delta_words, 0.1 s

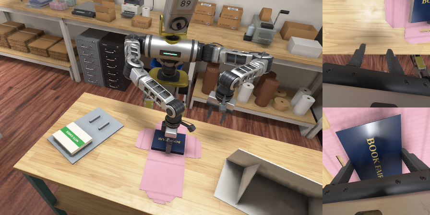R 92 730 562, 0 100 0, -16 0 -99, 107. L 290 617 616, 0 100 0, -87 0 49, 50. Base. Camera 750, 5 68 73, 100 -7 0

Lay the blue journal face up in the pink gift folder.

R down 2 away 1 open 1 L right 0 B500500500
